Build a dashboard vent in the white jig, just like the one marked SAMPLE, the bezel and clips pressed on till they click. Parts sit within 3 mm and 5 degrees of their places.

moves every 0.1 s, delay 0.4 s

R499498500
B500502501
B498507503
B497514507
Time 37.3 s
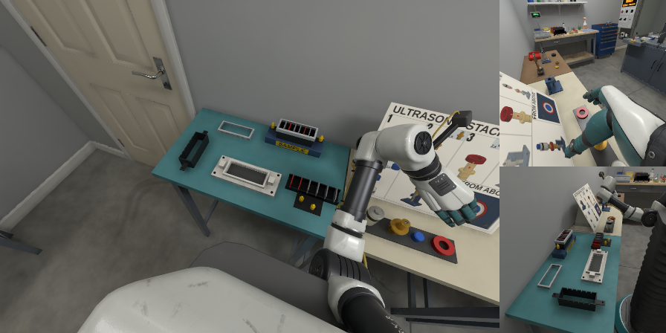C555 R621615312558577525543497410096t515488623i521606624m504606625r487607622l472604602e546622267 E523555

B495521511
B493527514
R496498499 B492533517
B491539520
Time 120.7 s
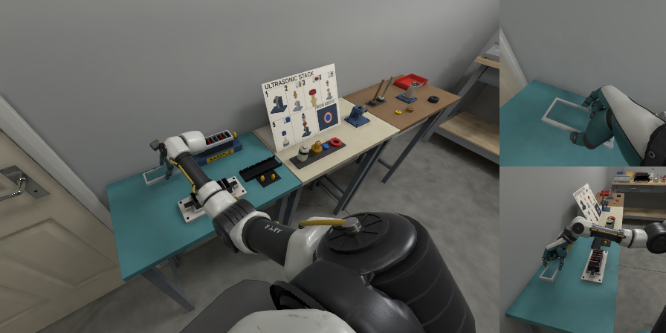C547 R423647385460588475446500584034t515512625i517579625m506544566r490541558l479541553e500617308 E459547

R550491474499500500500t503528495i504471494r500501499
R550493475t502528495i504472494
R550496475t502527495
R545500477
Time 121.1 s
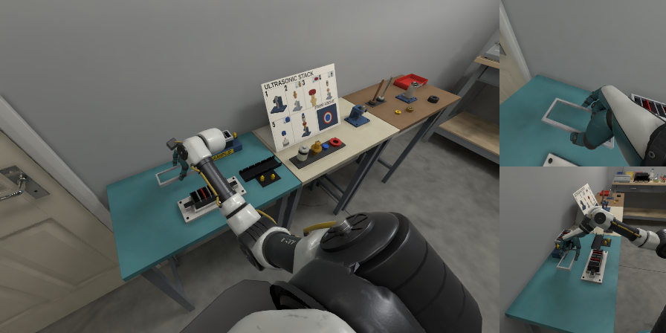C547 R442640376459588475447499585035t515511624i514579625m506545563r490542556l478542551e517627303 E459547

R532508482t502529495i503470493
R518514489t502531494i503469492
R507511495i503468491
Rt503533493i503467491
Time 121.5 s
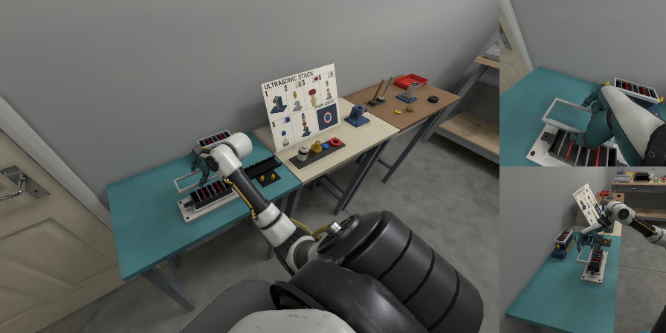C547 R459638368459588476448499585035t515511624i516579625m506545562r490543556l478542551e535630300 E459547

hold
R499499500
hold
hold
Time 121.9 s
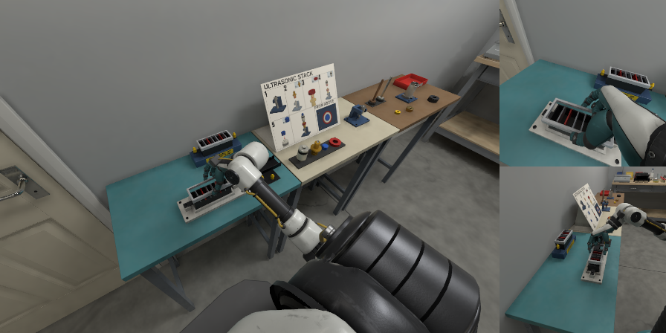C547 R468642363459588475447500585035t515511624i516579625m506545562r490543556l478542551e550629298 E459547

hold
R499499500
hold
hold
hold
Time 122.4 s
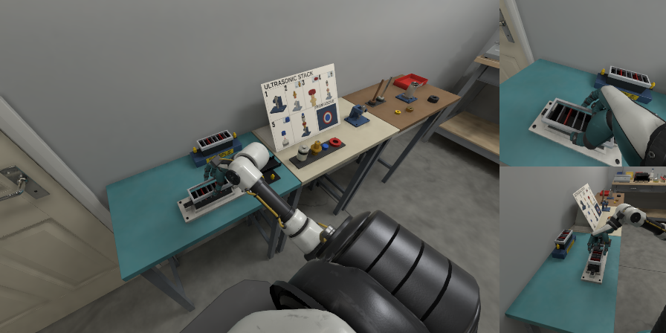C547 R468643363459588475447500585035t515511624i516579625m506545562r490543556l478542551e550629298 E459547

R498501500500501499500
R497505500499502498500
R497507500499502499500
R498508500
R499507500
R500506499
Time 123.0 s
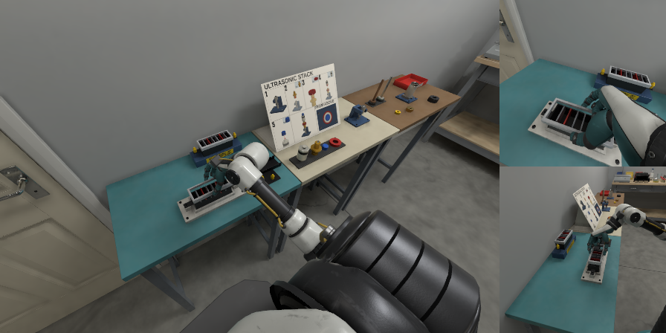C547 R468643364460588475448500585035t515511624i516579625m506545562r490543556l478542551e548629297 E459547

R500504499
R499502499
hold
hold
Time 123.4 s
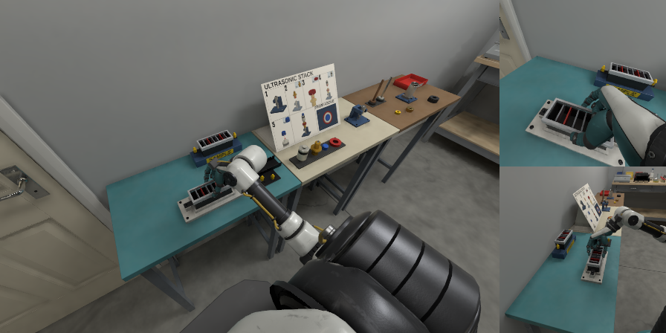C547 R467646364460588475449502586035t515511624i516579625m506545562r490543556l478542551e547630296 E459547

R499499499
R499497498
R499495499
R499494499
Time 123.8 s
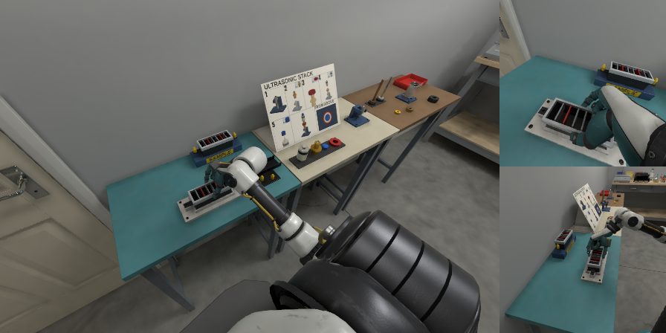C547 R467647364460588475449501586035t515511624i516579625m506545562r490543556l478542551e547630296 E459547

R499494499
hold
hold
hold
R499501499
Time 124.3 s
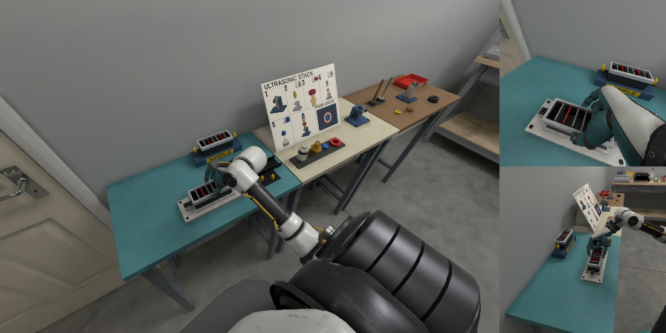C547 R467647364460588475449501586035t515511624i516579625m506545562r490543556l478542551e547630296 E459547

R499503499t503525496i502475495
Rt501509499i500491499
R500499499t500499500i500501500
Rt500497500i500503500
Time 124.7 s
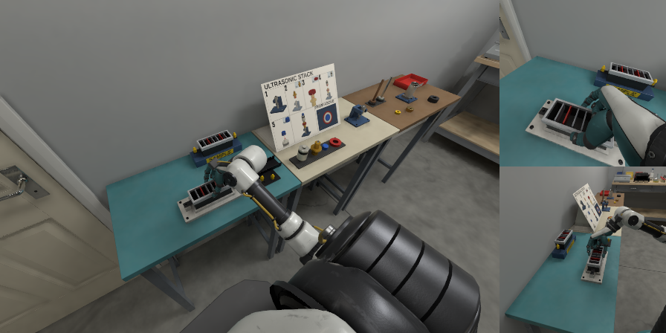C547 R467646364460588475449501586035t515511624i516579625m506545562r490543556l478542551e547630296 E459547

R499496499t500495500i500505500
R499488499t500490500i500511500m500499505r500498504l500500503
R499478499t501493500i500509500m500499506r500499503l500499503
R500468499t501497500m500501507r500498507l501498506
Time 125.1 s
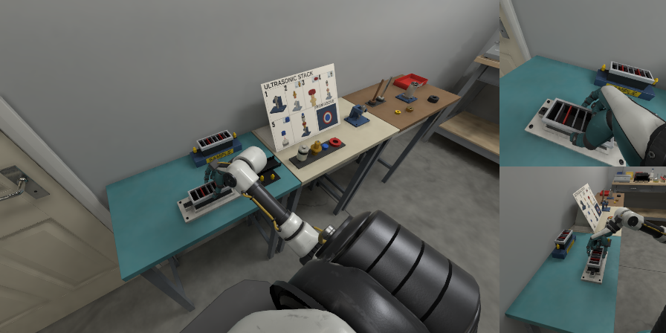C547 R467647364460588475449501586039t514509624i515581625m506545562r490543556l478542551e547630296 E459547

R500463499i500501500m500500506r500499504
R500473499m500500505l500500503
R499487499m500499504r500500502l500500502
Rt500501500l500500502
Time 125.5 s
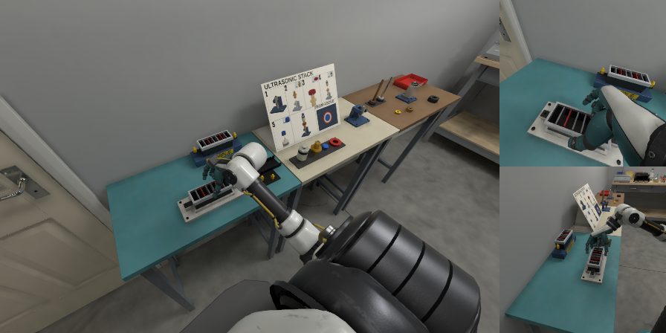C547 R467642364460588475449501586051t515501624i515591626m506544567r490541559l478541554e547629297 E459547

Rr500500502
Rr500500502
Rl500499501 B499502500
B494508500
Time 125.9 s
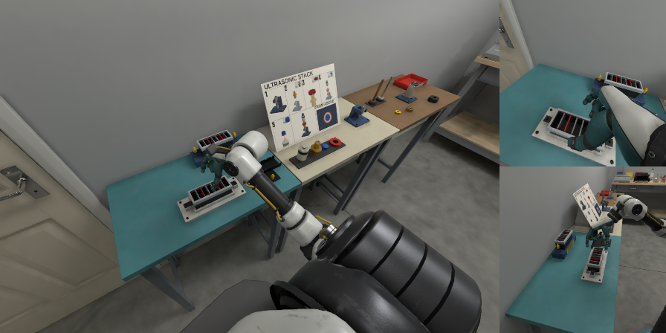C547 R467633364460588475449501586050t515502624i515591626m506543574r490540564l479540559e548627302 E459547

B488516500
B482525500
B477533499
Rr500500501 B473539499
B470542499
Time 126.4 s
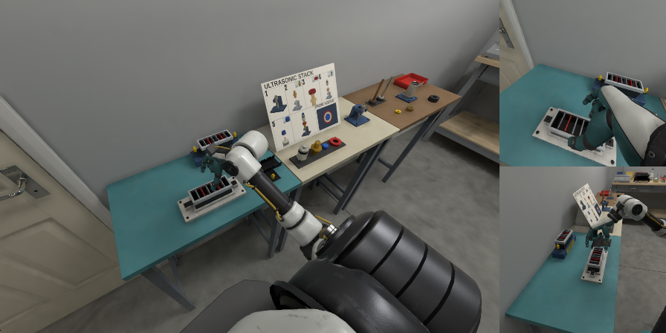C547 R467634363460588474449502586049t515503624i515591626m506543574r490540565l478539560e548627300 E459547

B469544500
B469544500
B471541499
B474536499
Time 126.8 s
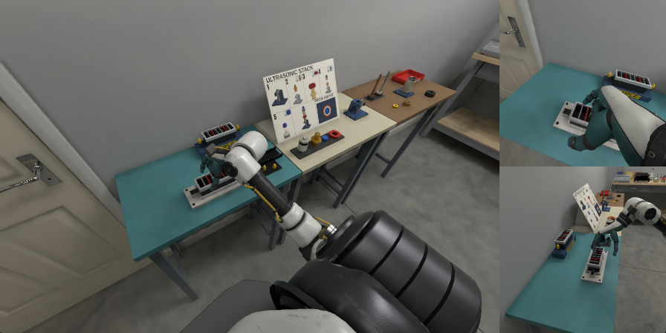C547 R467633363460588475449501586049t515503624i515591626m506543574r490540566l478539560e547628301 E459547

B478531499
B483524500
B489515500
B495506500
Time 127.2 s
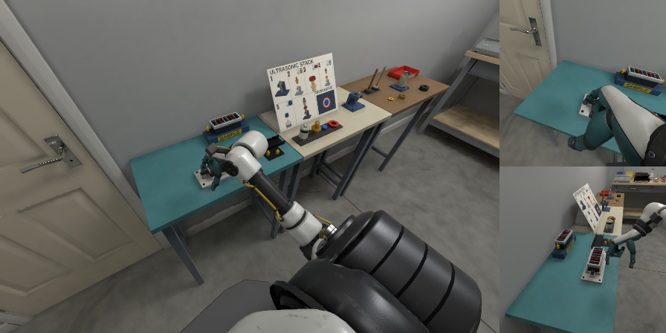C547 R467633364460588475449501586049t515503624i515591626m506543574r490540566l478539560e548627301 E459547

hold
hold
hold
hold
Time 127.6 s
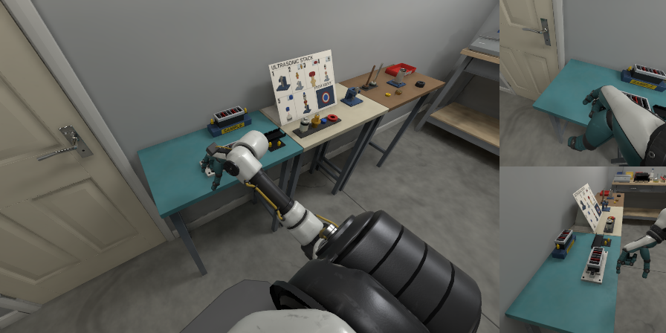C547 R468633365460588475449501586049t515503624i515591626m506543574r490540566l478539560e549627304 E459547

hold
hold
hold
hold
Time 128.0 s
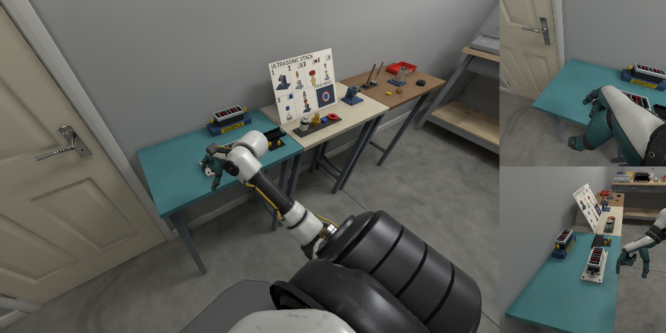C547 R467634364460588474449502586049t515503624i515591626m506543574r490540566l478539560e548627301 E459547

R512500514500505500500t500506500i500495500
R524500529500510500500t500512500i500489500
R534501539500513500500t500512500i500489500
R536502542500514500500t500511500i500489500
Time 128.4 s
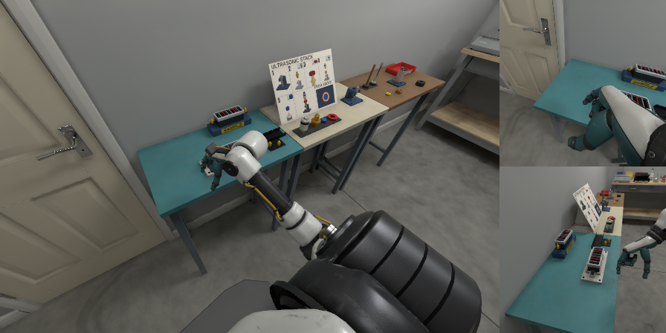C547 R467633364460588475449501586049t515503624i515591626m506543574r490540566l478539560e548627302 E459547

R537503543501515500500t500509500i500488500
R536504543501515500500t500509500i500488500
R536504542501515500500t500509500i500492500
R536504543501515500500t500508500i500494500
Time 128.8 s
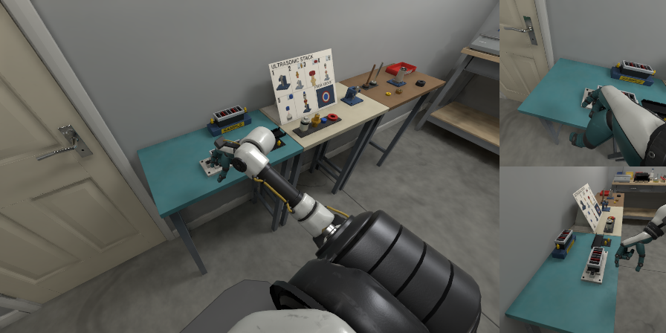C547 R475634374457588479458502591035t515512624i515582626m506543574r490540566l478539560e558622307 E459547

R536504543501516500500t500503499i500494499r500500499
R536505543500516500500t501513496i502482495m500500498r500500497l501501498
R536505542500515500500t500505499i500494499m499500500r500500499l501500499
R536507543501515499500t501513497i502489497m500500498r500500498l500501498
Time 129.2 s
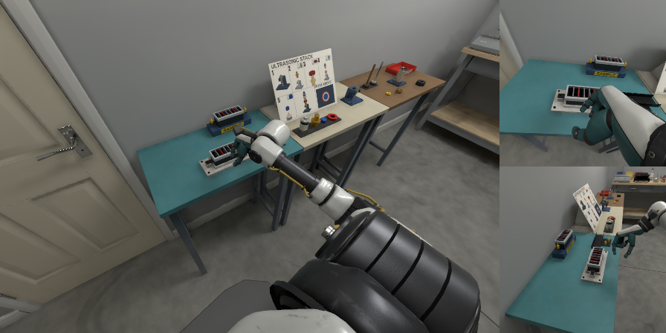C547 R491636393454588489479501598016t515524625i515568626m506543574r490540566l478539560e571610314 E459547

R536508542501515499500t499495502i498510502m500500501r500500502l500500501
R535510542501515500500
R534513541501515500500i498510502
R532519538501515499500m500500501
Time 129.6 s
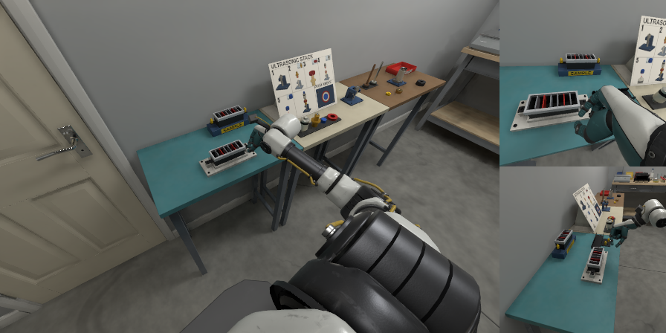C547 R503638409452588498498501600001t516534622i517555623m506543573r490540564l479539559e571607317 E459547

R523525528500513499500
R513528516500510500500
R505519506
R501507500501502499500
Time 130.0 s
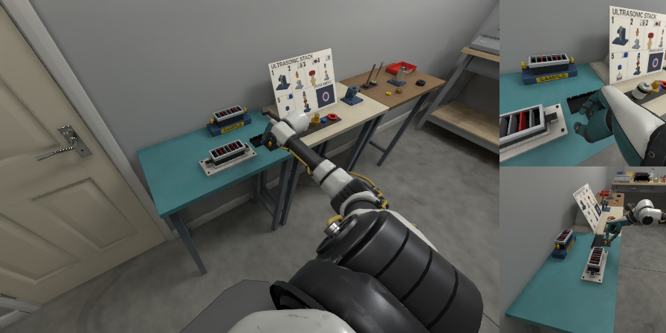C547 R519644428453588509520501598009t515529624i515564625m506544574r490540566l479539560e562607323 E459547

hold
R499499498
hold
hold
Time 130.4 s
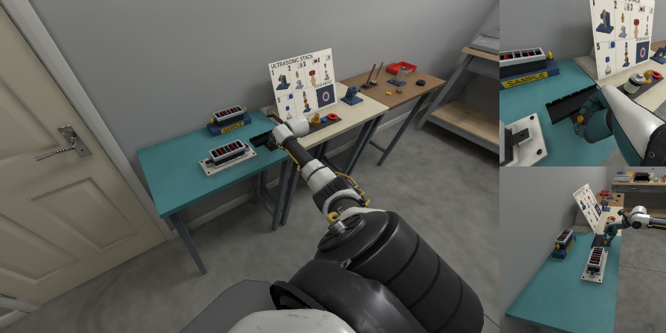C547 R525653435454588514531501595010t515529624i515565625m506544574r490540566l479539560e556608324 E459547

R501504503
R502509507500501500500
R502512506
R500511502t500505500i500497500
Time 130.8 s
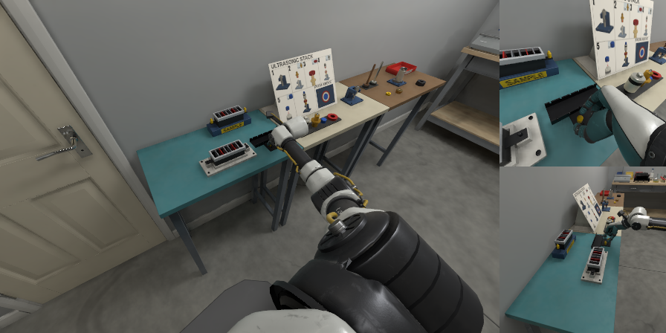C547 R525653435455588514531500595010t515529624i515565625m506544574r490540566l479539560e555609325 E459547

R500508499501500500500
R500504498t500505500i500497500
Rt500504500i500496500
Rt500504500
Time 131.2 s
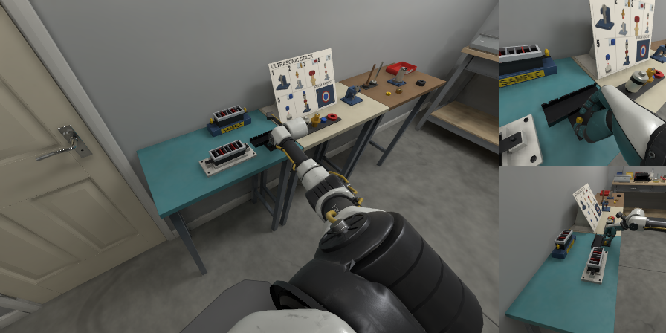C547 R526656438455588515532501595010t515529624i515565625m506544574r490540566l479539560e551608326 E459547

Rt500504500i500498500
Rt500503499i500497499m500500499r500500499
Rt501507497i501493497m500500497r500500497l500500498
R500497499i501492497
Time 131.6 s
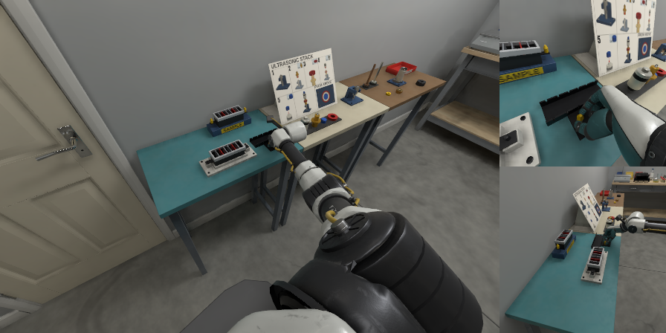C547 R526659438455588515532500595003t515534624i515561625m506544574r490540566l479539560e550609326 E459547

R500490499t500508498i501492498m500500497r500500497l501500497
R498481498500498500500m500500497r500500497
R493473496500492500500m500500497l501501497
R486470493500485500500t501508498m500500497r499500497
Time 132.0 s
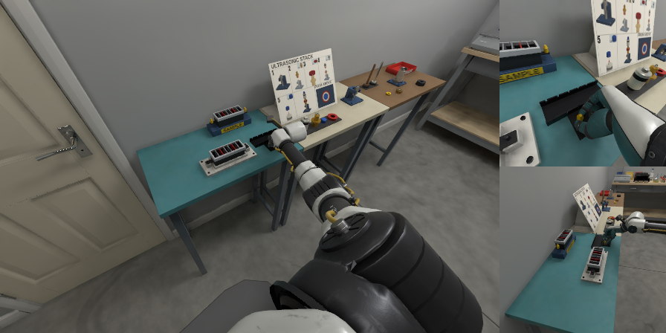C547 R526659438455588515532500595002t515535624i516560625m506544573r490540565l479539559e550609326 E459547

R477473491500481500500
R470478488500480500500t501508497m500500497r500500497l500500498
R464483487500480500500
R463487486500480500500m500500497r500501497l500500498
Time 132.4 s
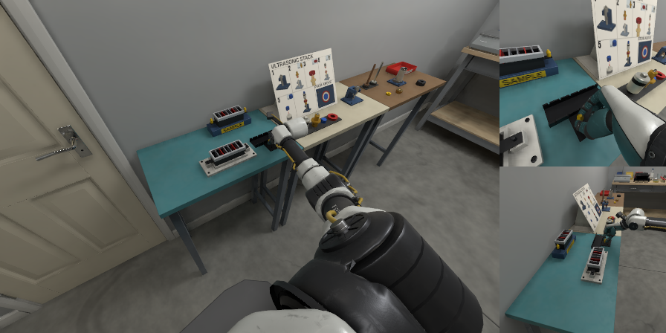C547 R525654437454588513528500596001t515535624i516560625m506544570r491540562l479539556e552608326 E459547

R462490486500479501500
R464495486500480501500t501508498m500500497l500501498
R472503490500484500500
R481510492500489500500m500501498r500501499
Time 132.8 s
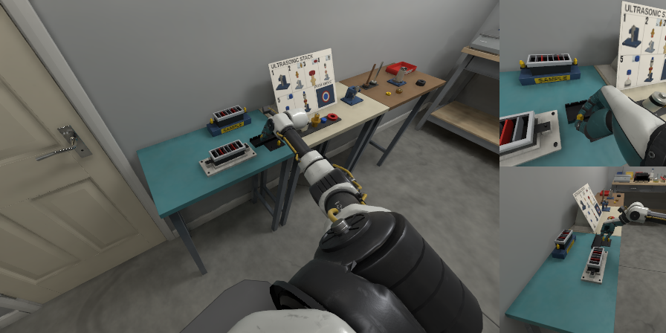C547 R514646433453588501502500600001t515536624i516560625m507544567r490540559l479540553e553605328 E459547

R492509495
R498503497500498500500
Rr499502499l500501500
hold
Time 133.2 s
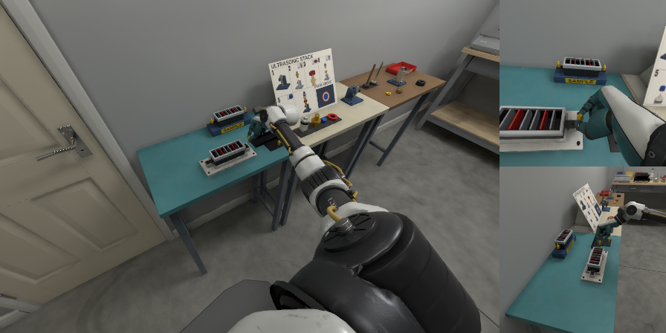C547 R501645428454588489477500597001t515536624i516560625m507544563r490541557l478541551e547604331 E459547

hold
hold
hold
hold
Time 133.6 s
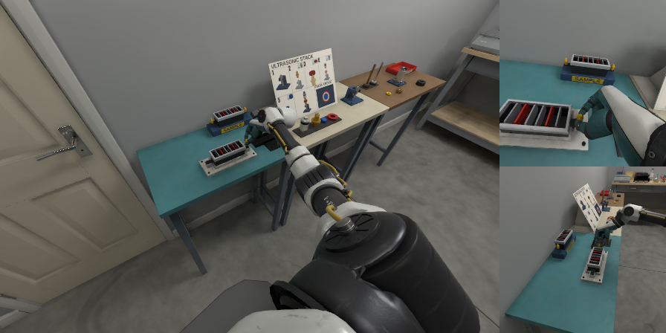C547 R499647427454588487472500596002t515536624i516560625m507545563r490542556l478541551e544604331 E459547

R500497497
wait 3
R500500498501500501500
R500502498502500501500
R500504497
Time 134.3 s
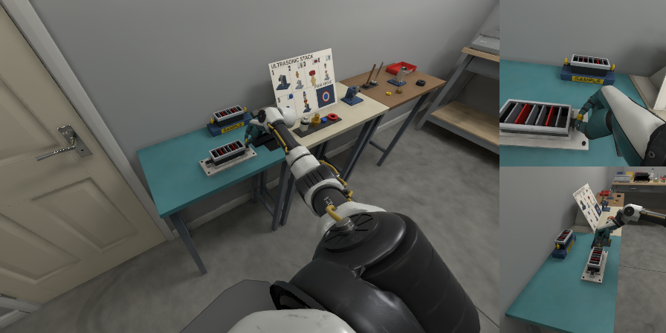C547 R499647427454588487472500596002t515536624i516560625m507545563r490543555l478542551e545604331 E459547

R500504498502500500500
R500505498
R500505498
R500503498
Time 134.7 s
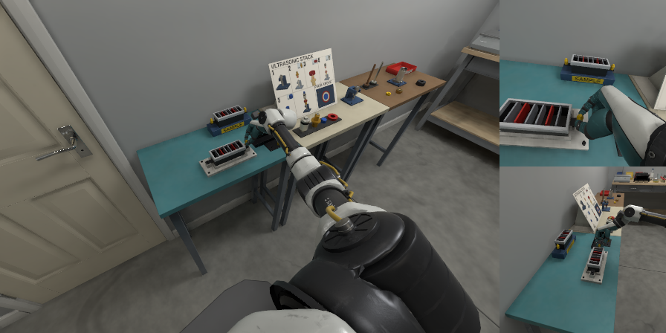C547 R499648427453588488472498596002t515536624i516560625m507545563r490543555l478542551e545605331 E459547

R500502499
hold
R500500498
R500498498
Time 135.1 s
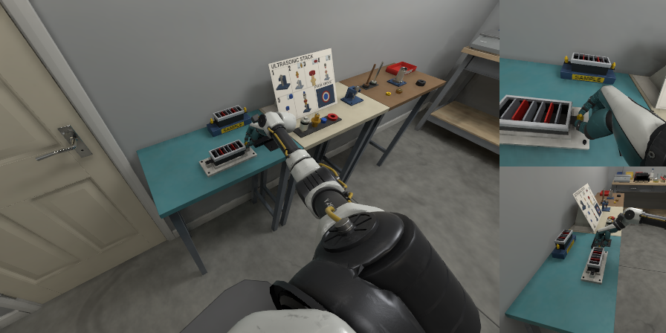C547 R499651427453588489472497596002t515536624i516560625m507545563r490543555l478542551e545606330 E459547

R500496498
R500495498
R500494498
hold
hold
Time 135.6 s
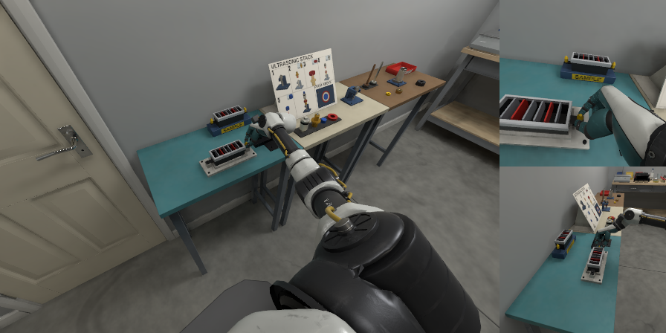C547 R499651427453588489472497596002t516536624i516560625m507545563r490543555l478542551e545606330 E459547

hold
R500499499
R500501499t500506498i501494498
Rt500502499i500498499
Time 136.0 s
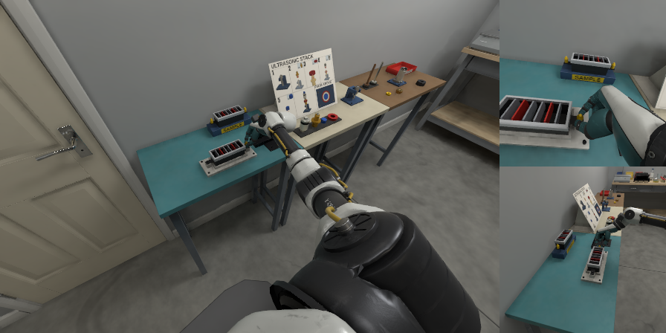C547 R499650427454588489472497596002t515536624i516560625m507545563r490543555l478542551e545606330 E459547

R500498498t500499500i500501500
Rt500497500i499503500
R500495498t500495500i499505500
R500487498t500490500i500509500m500499505r500498504l501498503
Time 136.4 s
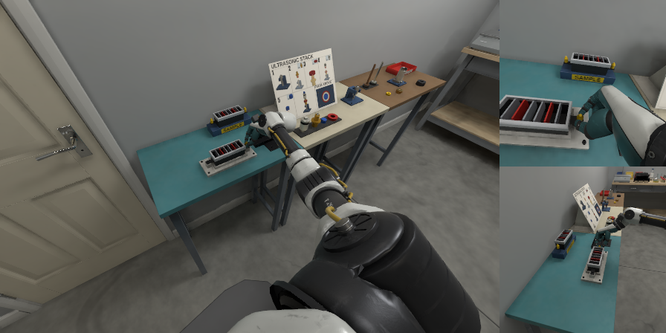C547 R499651427454588489472497596002t515536624i516560625m507545563r490543555l478542551e545606330 E459547

R501478498500500499500t500495500i500502500m500499504l500499503
R508477500503499493500t500498500m500499508r500498507l500499504
R515483502505497487500m500500503r500500504l500499502
R521491504507496483500t500501500r500500502l501498504
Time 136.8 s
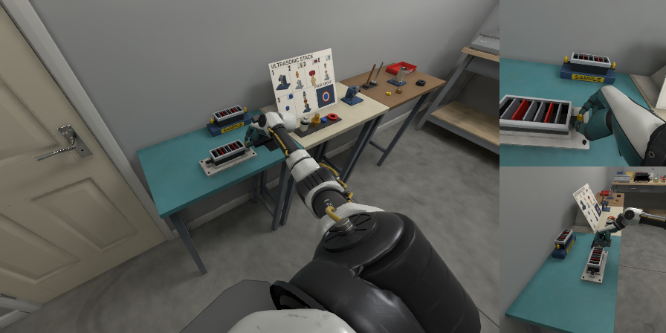C547 R499650427453588489472497596008t515532624i515564625m507545563r490543556l478542551e546605330 E459547

R523494505507495482500m499500502r500500502
R524497505508495481500r500500502l501499503
R524498505508496482500
R524500504508496482500m500500502r500500502l500500502
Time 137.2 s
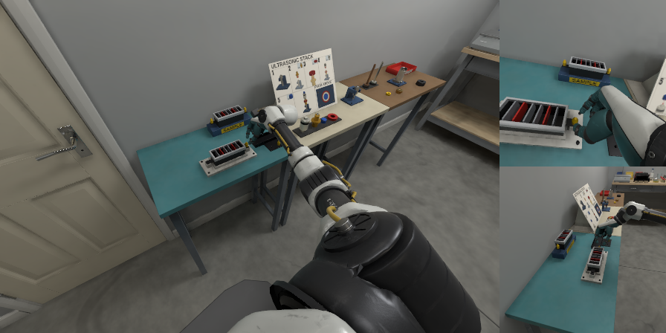C547 R503643428464593492469496595012t515528624i515566625m507544569r490541562l478540555e547604331 E459547

R524500504507496482500m500500502
R524501504507496482500m500500502
R523502505507496482500m500500502r500499501
R523503505508495482500
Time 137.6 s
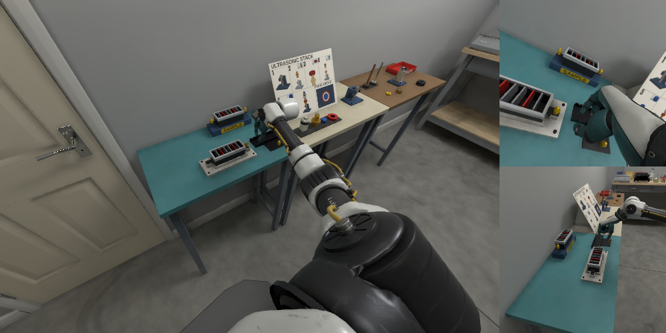C547 R512643431485599499463495593011t515528624i515565625m506543571r490541564l479539558e548604331 E459547

R523504504508495482500
R523506503508496482500
R522508503507496482500
R517513503507496483500
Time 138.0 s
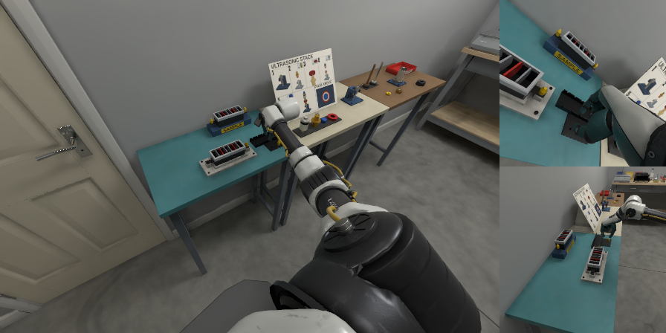C547 R523644434509599509457496590011t515528624i515565625m506543573r490541566l478539560e548605330 E459547

R512518501506497486500
R506514500504498491500
hold
hold
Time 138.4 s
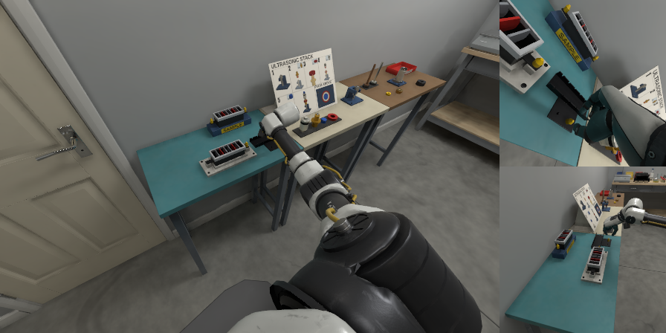C547 R533647436532593520451498587011t515528624i515565625m506543574r490540566l478539560e548607328 E459547

hold
hold
R497504501
R494510505
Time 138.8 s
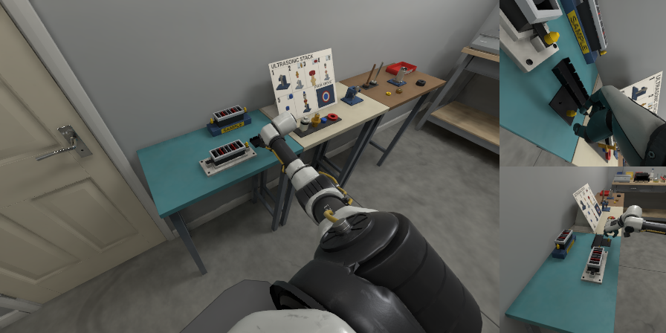C547 R537652438543586526448500585011t515528624i515565625m506543574r490540566l478539560e545609327 E459547

R495513504
R497511501t500504500i500495500
R500508498
R500504498t500504500i500495500
Rt500504500i501495500
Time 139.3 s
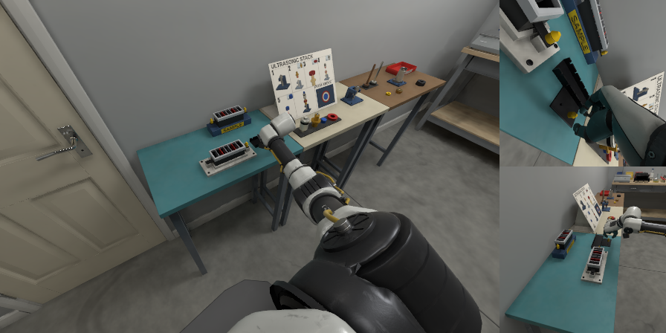C547 R535655439543586526448500585011t515528624i515565625m506543574r490540566l478539560e541609328 E459547

Rt500504500i501495500
Rt500499500i500498500
Rt500504499i500496498m500500499r500500499l501501499
Rt501507498i501493497m500500497r500500497l501500497
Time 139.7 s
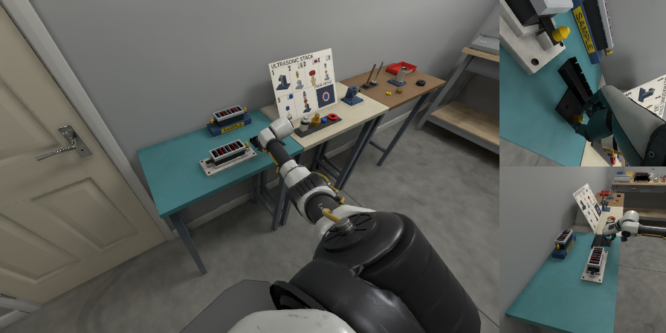C547 R535659439543586526448500585005t515532624i515561625m506543574r490540566l478539560e540609328 E459547

R500497498t501508498
R500490498t501509497i501493498m500500497r500500497l501500497
R499481498m500500497r500500497l501501497
R497469497500499501500m500500497
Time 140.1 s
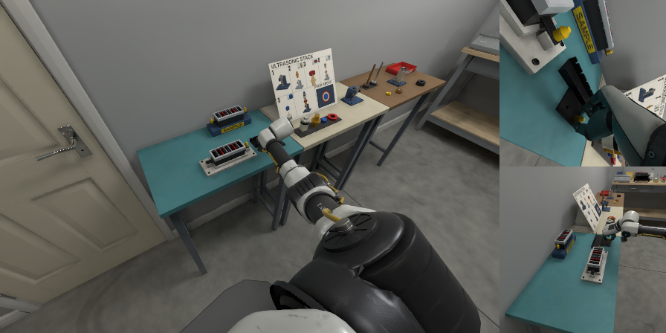C547 R535659439543586526448500585004t515532625i516559626m506543574r490540566l478539560e540609328 E459547

R492461494500498500500i501492497m500500497r500500497l500500498
R481457489500496500500m500500497r500501497l500500498
R469461483500496500500m500500497l500500498
R459467479500496500500
